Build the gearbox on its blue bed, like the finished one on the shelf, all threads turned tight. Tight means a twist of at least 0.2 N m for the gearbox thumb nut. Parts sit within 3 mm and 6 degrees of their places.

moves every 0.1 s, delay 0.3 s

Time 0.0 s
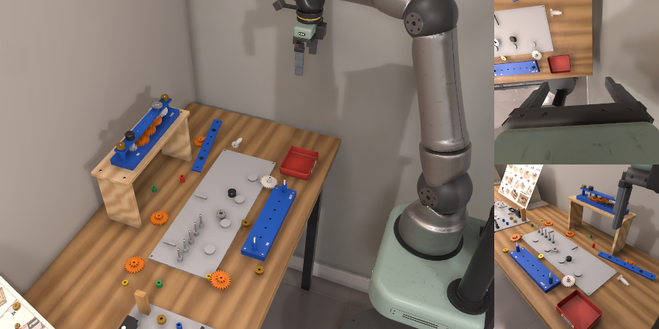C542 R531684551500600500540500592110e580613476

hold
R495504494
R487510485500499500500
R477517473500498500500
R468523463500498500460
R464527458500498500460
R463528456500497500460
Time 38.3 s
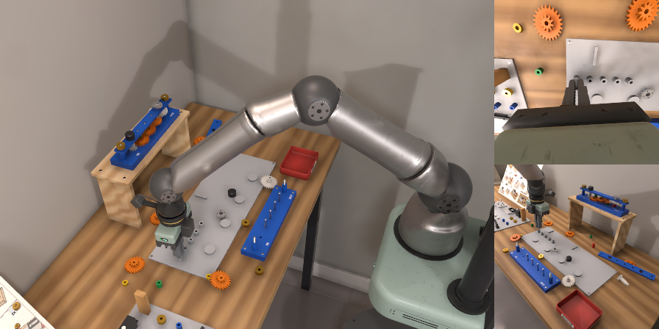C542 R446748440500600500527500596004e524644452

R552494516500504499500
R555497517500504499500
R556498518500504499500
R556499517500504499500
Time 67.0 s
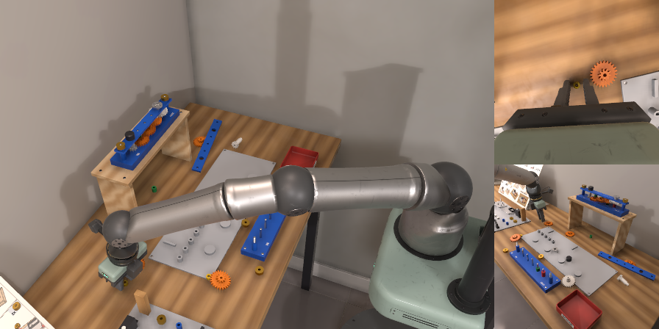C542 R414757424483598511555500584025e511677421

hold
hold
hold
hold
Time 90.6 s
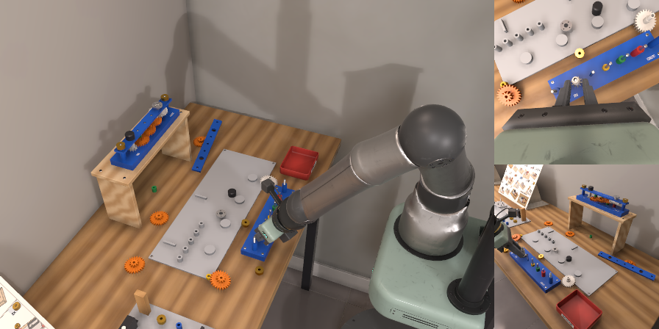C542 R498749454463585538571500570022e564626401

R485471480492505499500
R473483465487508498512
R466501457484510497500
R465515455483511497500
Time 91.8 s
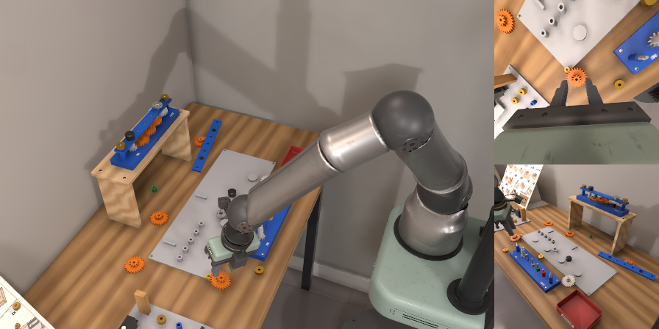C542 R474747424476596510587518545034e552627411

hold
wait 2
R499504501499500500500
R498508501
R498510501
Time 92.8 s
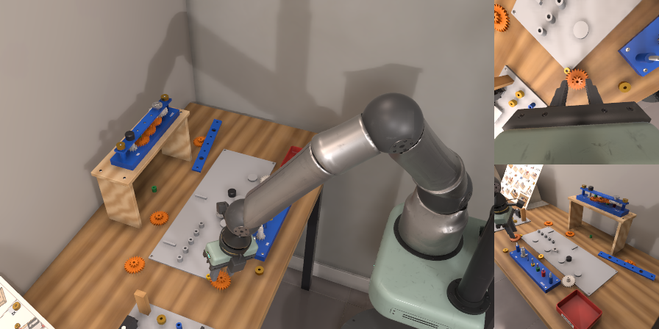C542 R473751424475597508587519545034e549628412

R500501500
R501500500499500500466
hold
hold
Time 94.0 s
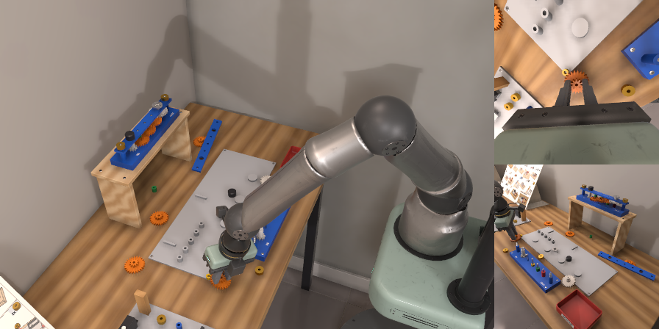C542 R472753424475597507587519545022e547630413

R527471535498503493500
R531482546497504492500
R533492550496504490500
R533497551496504490500
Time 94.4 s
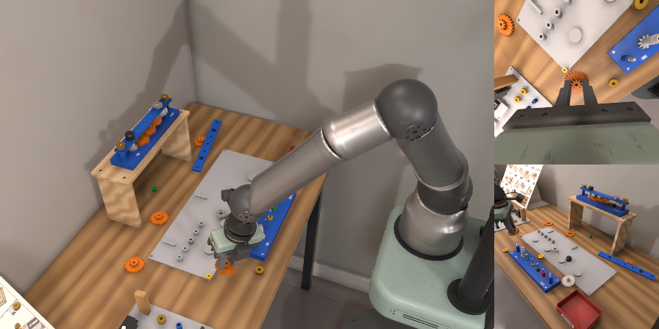C542 R479739430479598506589516543022e559620420

R531499550497504491500
R526504541498504492500
R519511530499503494500
R510515516499501496500
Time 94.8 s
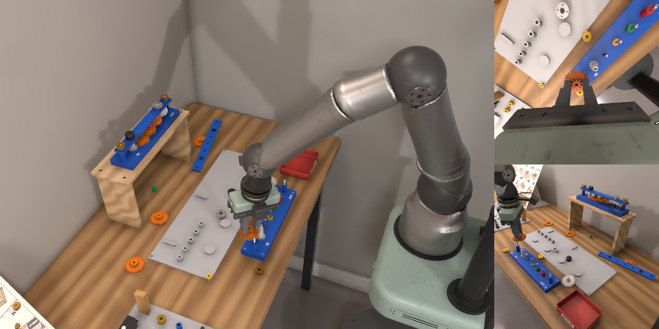C542 R494736452493600501593506537022e562615433

R503514505
R500509500
hold
hold
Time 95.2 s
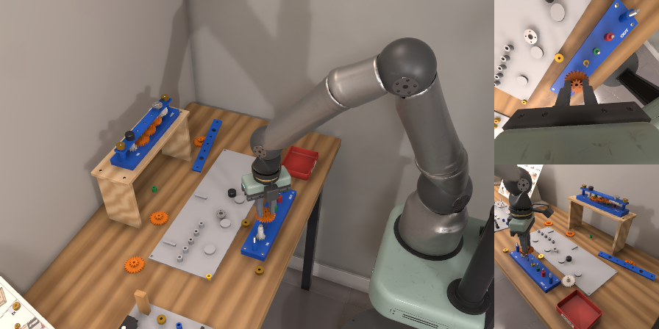C542 R501740463500600499594500533022e558617436

hold
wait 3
R500500500501498500500
R500501500501495499500
R500502500500491499500e497502498
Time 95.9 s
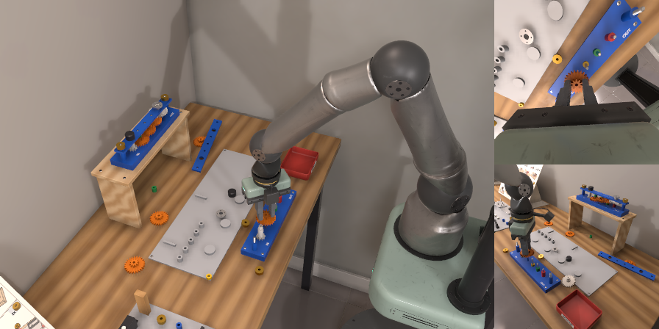C542 R501742463500600499594500533022e556617436

R500503500500488499500
R500503500500486500500
R500503500499485500500
R501504500499488500500
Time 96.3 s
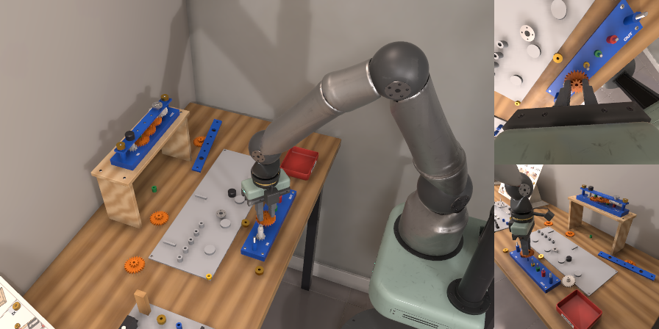C542 R501742463501600500591499541022e556618435

R500504500
R500505500500499501500
R500505500
R500505500
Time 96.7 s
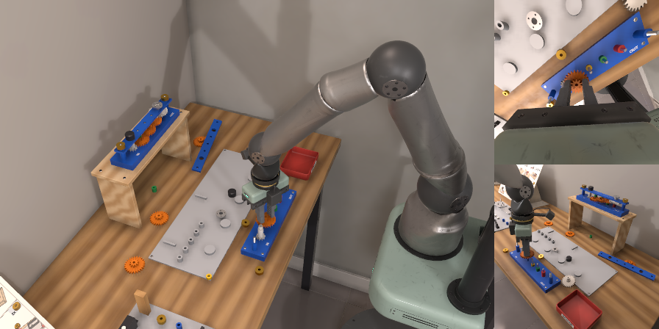C542 R501744463501600500580499559022e554618437

R500505500
R500504500
R500504500
R500505500
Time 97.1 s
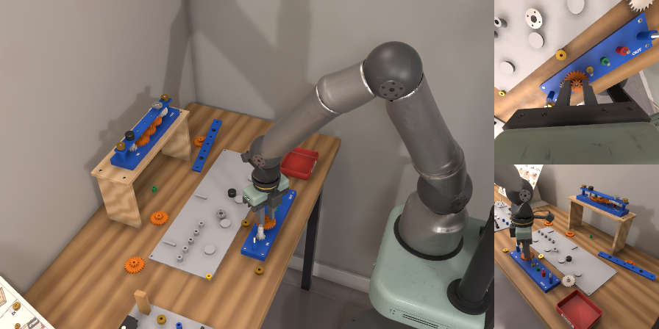C542 R501746463501600500580500560022e553619437

R500505500
R500504500
R500504500
R500505500
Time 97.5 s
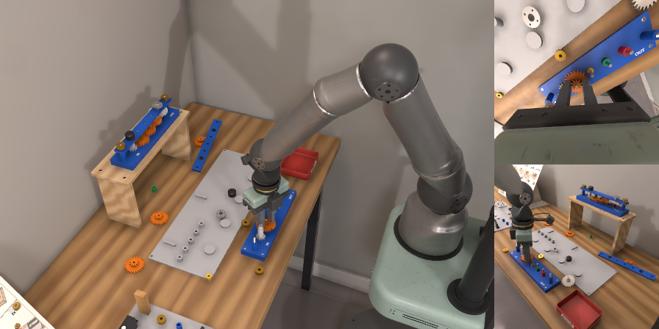C542 R501748463501600500580500560022e552620437

R500505500
R500504500
hold
hold
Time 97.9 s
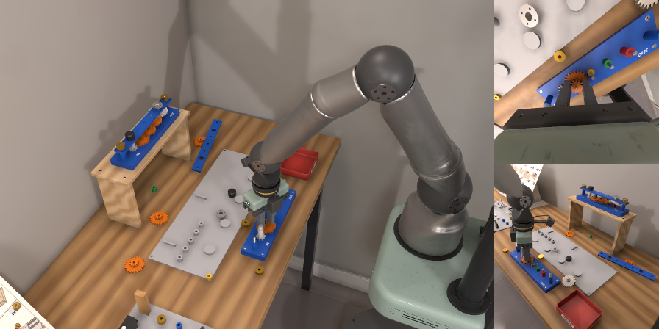C542 R501750463501600500580500559022e550621437

hold
R500501500500500500510
hold
hold
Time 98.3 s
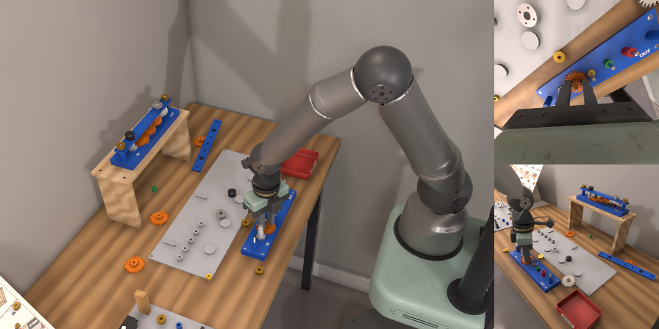C542 R501751463500600499580500559022e550621437

hold
R500496500
R500489500
R491484505501498502500
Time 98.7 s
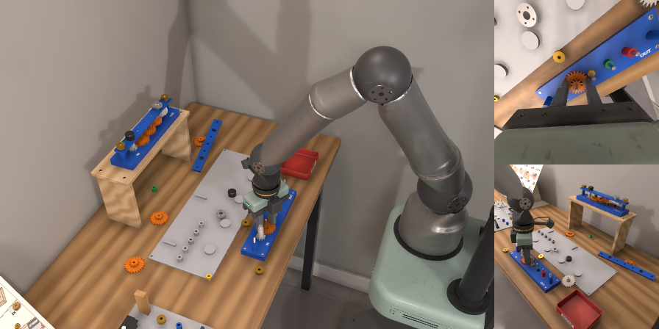C542 R501751463500600499580500559032e550621437

R475485513503494506500
R459490521506490511492
R447496526508487514500
R441500530509486515500
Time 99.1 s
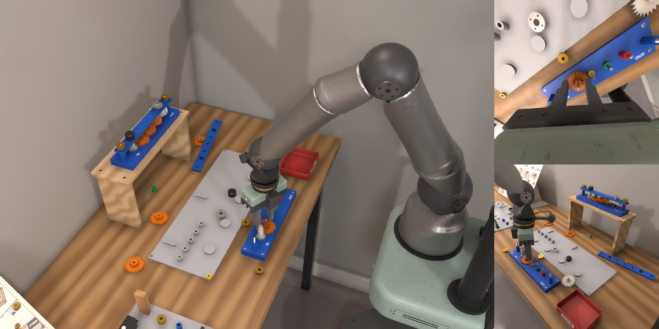C542 R495746465496600501578502563032e552619438

R439502531510486515500
R439502531512486516500
R438502531513486516500
R439501531513487514500
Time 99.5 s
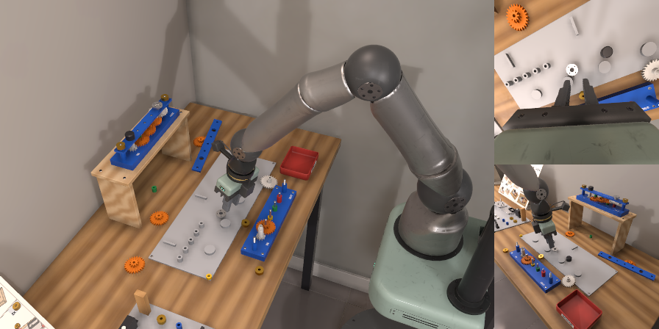C542 R474745476477597510564507576024e546623442

R440501531512489512500
R442502530509492510500
R445504528505495506500
R454506523503498503500
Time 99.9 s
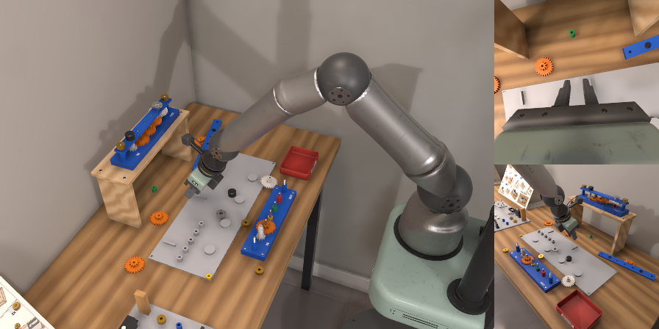C542 R447745490454586521546503589024e536631450

R469511515
R484510508
R494506503
R498501500
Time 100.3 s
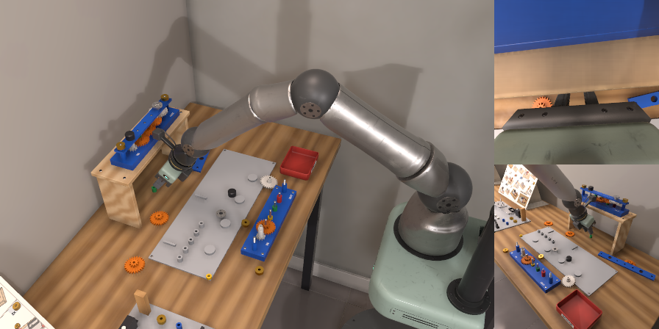C542 R425747501447581524540499592024e524645458

hold
hold
hold
hold
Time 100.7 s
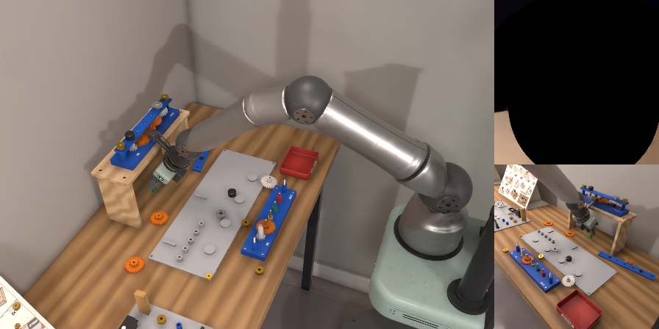C542 R422749503446581524540500592024e521649459

hold
R499504500
R497508500
R496509501
R497508501
R497508502
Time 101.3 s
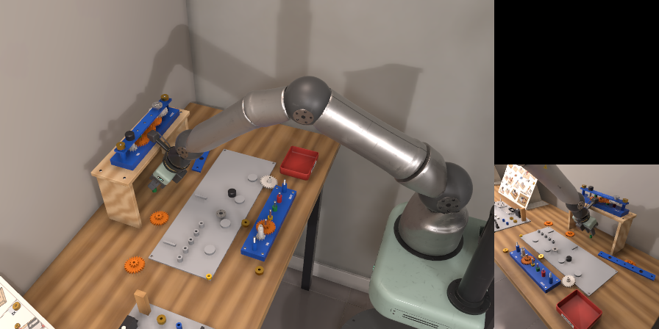C542 R422751503446581524540500592024e521650459

R497508502
R498505501
hold
hold
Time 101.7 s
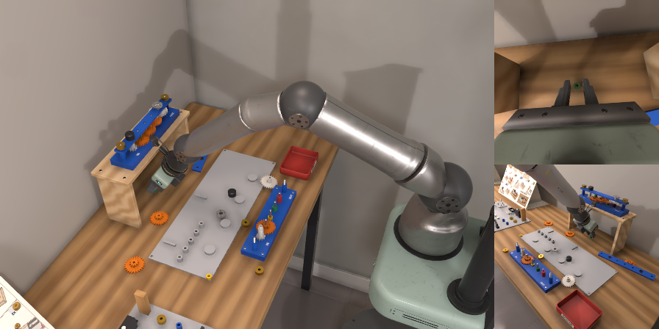C542 R421755503446581524540500592024e519653460

R500500500500500500476
hold
hold
hold
hold
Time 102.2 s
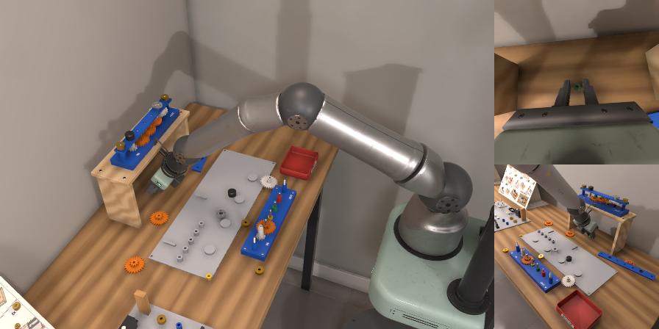C542 R420755503446581524540500592013e518654460

hold
R501497500
R504493498
R517487492499505499500
R531483485497511497500
R544484478496518496500
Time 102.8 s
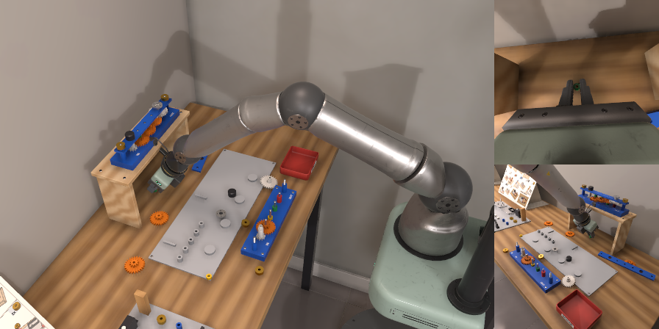C542 R421754503446581524540500592013e519654460

R554488474496523495500e517479434
R558489472498525496500
R558489472499526496500
R559490472500526497500
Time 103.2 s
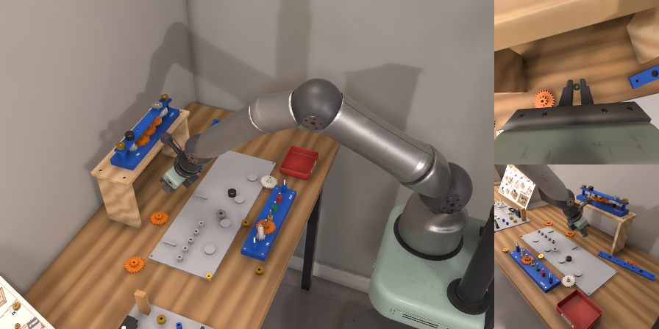C542 R436748496455584530558502582013e524644448

R559490472501526498500
R559490472502526499500
R559490472503526499500
R559489471504526500500
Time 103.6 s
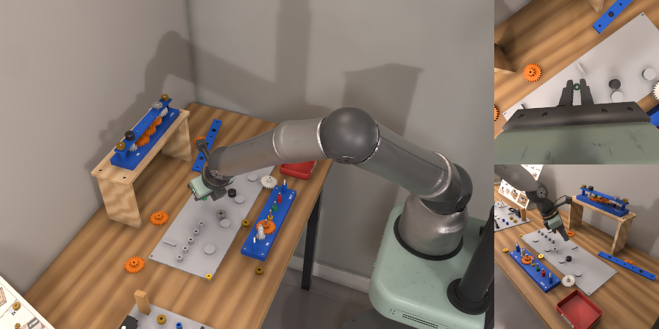C542 R465743482474586544587500550013e537639411

R557491472506525500500
R548498477506521501500e531529452
R535506483505516501500
R520508491503509500500
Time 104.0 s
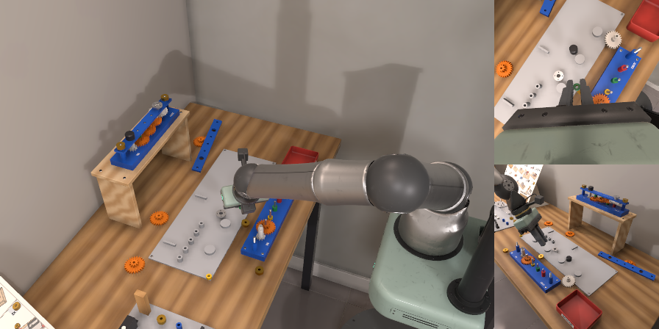C542 R488739471490584553598500518013e550643391

R507507497
hold
hold
hold
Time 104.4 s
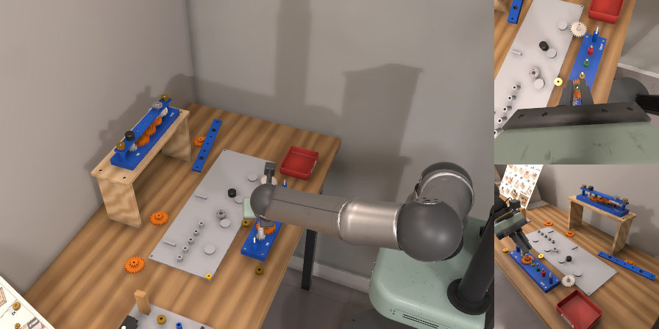C542 R501741464501581559600500499013e560653375

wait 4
R500501500
R500502500500498500500
R499502500500494500500
R499502500500488500500
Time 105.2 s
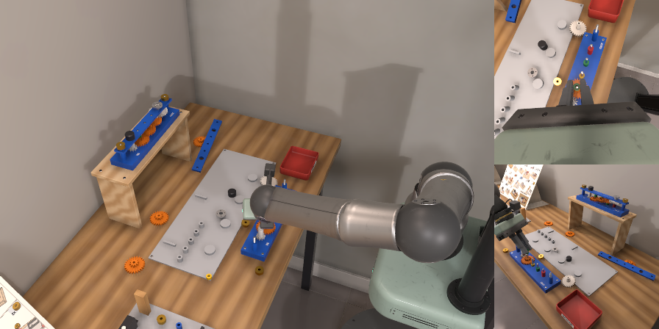C542 R501741464501581559600500499013e559653375

R500503500500485500500
R499503500500485500500
R499504500500488500500
R500504500
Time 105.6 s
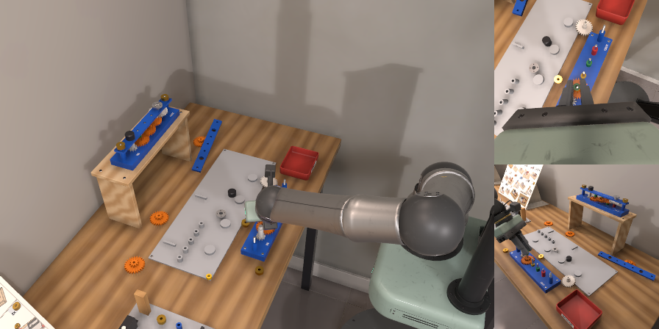C542 R500743464492581558599500515013e562648377

R500504500
R500504500
R500504500
R500505500
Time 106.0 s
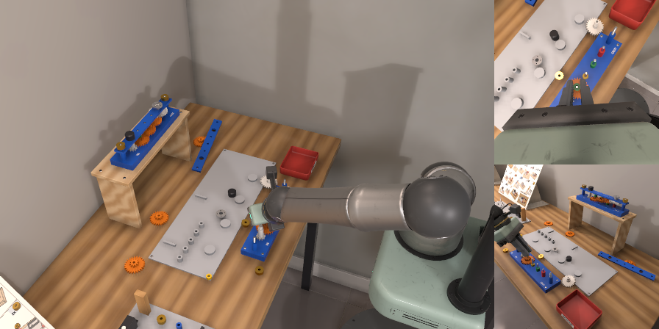C542 R500744464485581557597500525013e562644380

R500505500
R500504500
R500503500
hold
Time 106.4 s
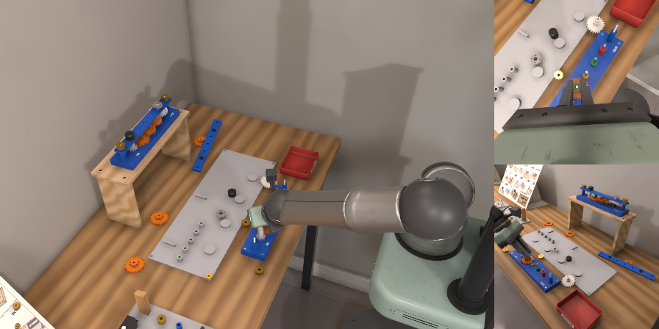C542 R500746464486581557597500525013e561645380

R500500500500500500510
R500500500
hold
hold
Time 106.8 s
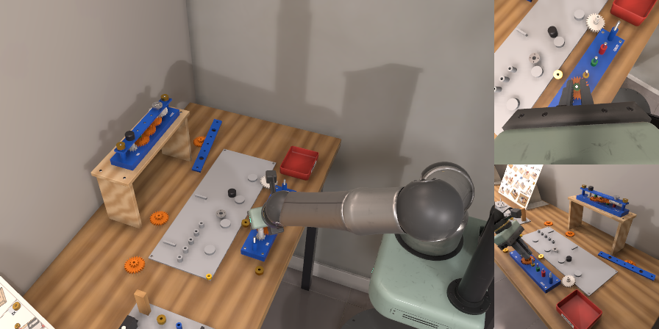C542 R500747464486581557597500525015e560646380

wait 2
R500493500
R499484499
R492476497499499499500
R482473494497497498500
R464483489494494496500
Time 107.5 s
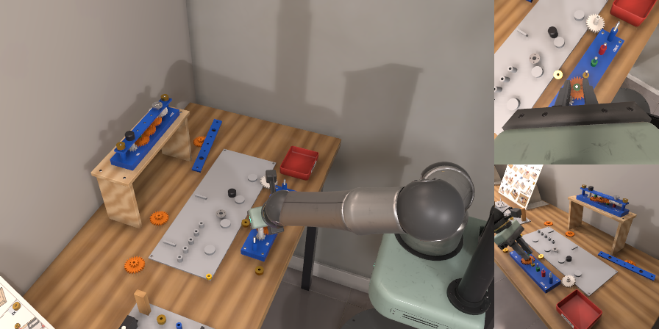C542 R500746464486581557597500525023e561645380

R450496484492492493511
R443505482491491493500
R443508481491490494500
R443509481491490494500
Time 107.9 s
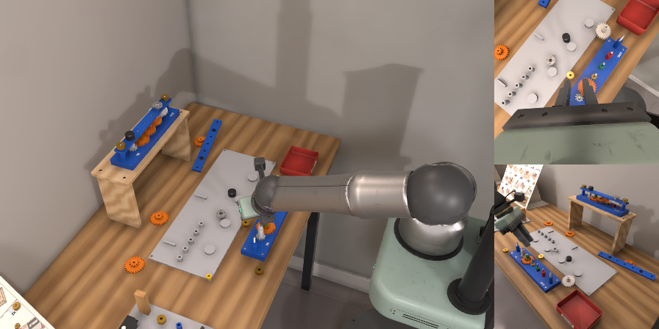C542 R488736460486585551595497531023e557640387

R443510480490490494500e460517524
R443510480489489495500
R443511481490489496500
R443511481490490496500
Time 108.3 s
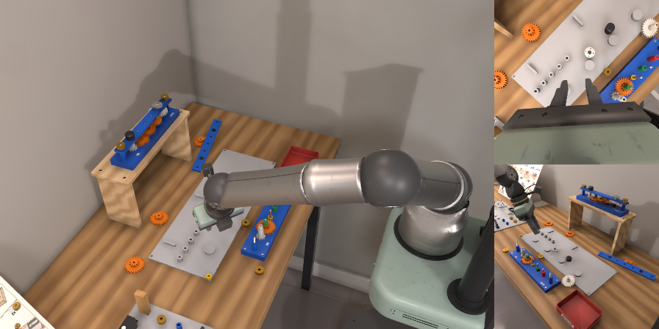C542 R466739453489591539590493544034e545643395

R443511480489489497500
R445511481490489498500
R451512483491491498500
R465515488493494498500
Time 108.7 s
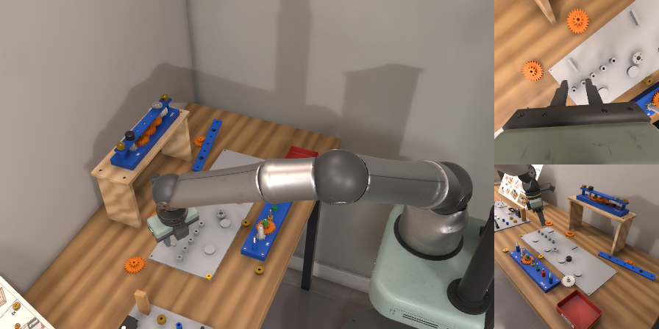C542 R441743445491597523581493558034e527654407

R480516494495496499500
R491510496
R497504499
hold
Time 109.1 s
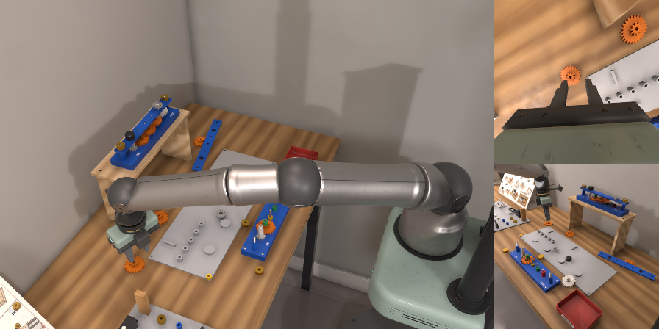C542 R419749438493599509572499569034e511675424

hold
hold
hold
hold
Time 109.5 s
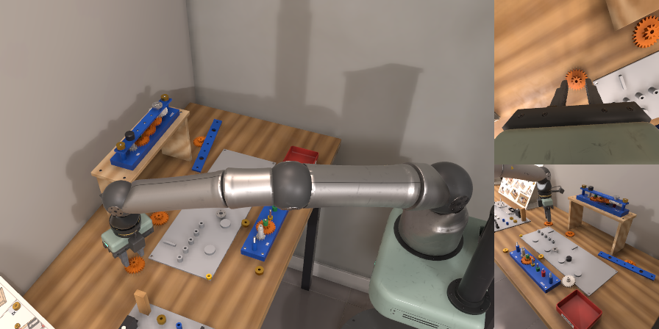C542 R418751437493599507571500570034e511676424

R500504500
R500508500
R499511500
R499510500
R500507500
hold
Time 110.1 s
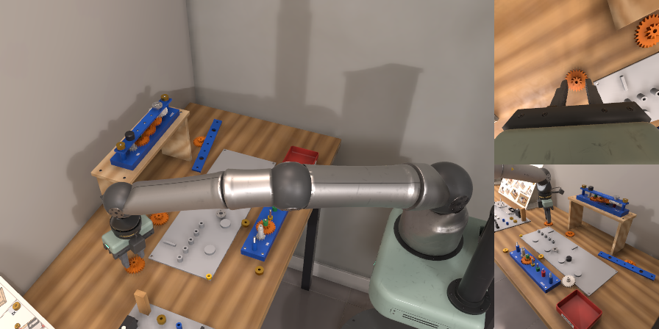C542 R418753437493599507571500570034e510677424

R500500500
R500499500500500500466
hold
hold
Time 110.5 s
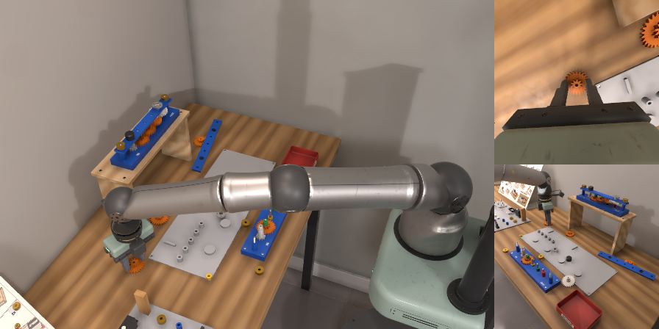C542 R418756437493599507571500570034e510678424

hold
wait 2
R500497500
R502493501
R513486505500502500500
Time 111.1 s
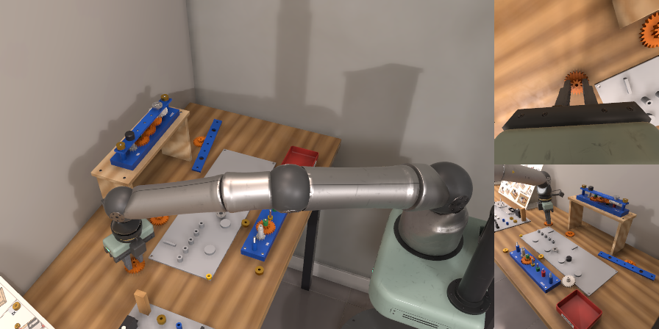C542 R418755437493599507571500570022e510678424

R526482510500505500500e518463482
R540482515500508500500
R550487520500510500500
R555489522500511499500
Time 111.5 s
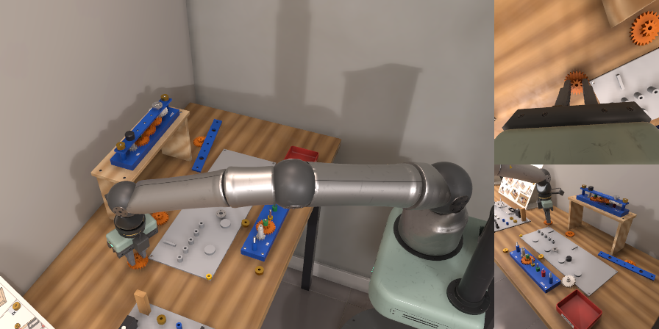C542 R422751439493599507573500568022e512673423

R555489522500511499500
R554490522500511499500
R555490522500511499500
R555490522501511499500e529471497
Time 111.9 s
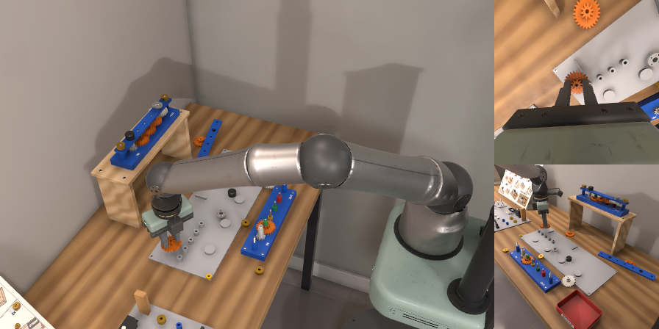C542 R444745447494599508583501556022e524653416

R555490522501511499500e529474499
R554490522500511499500e529474503
R554490522500511499500
R554490522500511499500
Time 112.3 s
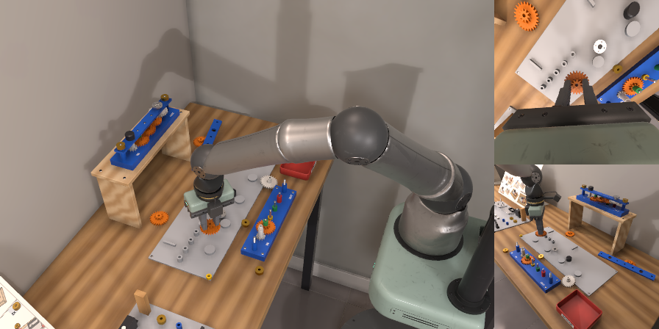C542 R468741457495599509591501542022e537637415

R552492522501511499500
R543499518501509499500
R532507513500506499500
R517512508500503500500
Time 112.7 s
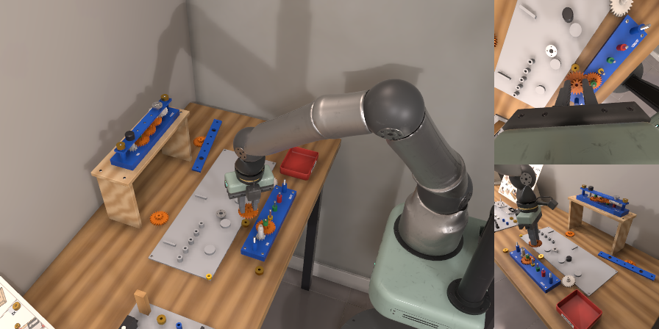C542 R492737466497600509597501526022e551625417

R505513503
R500508501
hold
R500500500
